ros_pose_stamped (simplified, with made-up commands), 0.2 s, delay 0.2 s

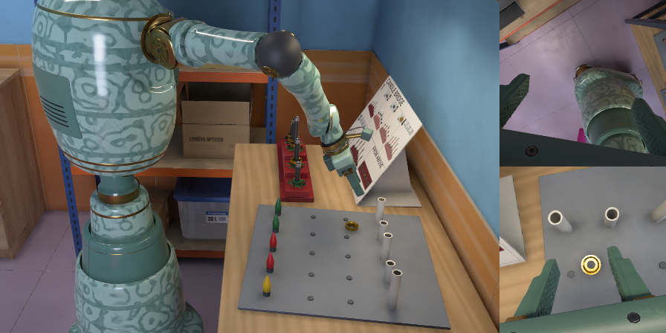R 334 -612 144, 34 -37 -87, -74 -67 0, 53. L 399 262 212, 0 0 -100, 0 -100 0, 110. Base. Camera -768 -1257 849, 65 60 -47, 69 -72 1
right_pose: {position: {x: 0.3336, y: -0.6117, z: 0.1444}, orientation: {x: 0.883, y: -0.393, z: 0.236, w: 0.103}}
right_gripper: {position: 0.0529}
left_pose: {position: {x: 0.3991, y: 0.2615, z: 0.2118}, orientation: {x: -1.000, y: 0.000, z: 0.001, w: 0.000}}
left_gripper: {position: 0.1100}
base: {forward: 0.0000, left: 0.0000, turn_left: 0.000}

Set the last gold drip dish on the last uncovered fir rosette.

right_pose: {position: {x: 0.3333, y: -0.6119, z: 0.0816}, orientation: {x: 0.883, y: -0.390, z: 0.237, w: 0.106}}
left_pose: {position: {x: 0.3984, y: 0.2617, z: 0.2115}, orientation: {x: -1.000, y: 0.000, z: 0.001, w: 0.000}}
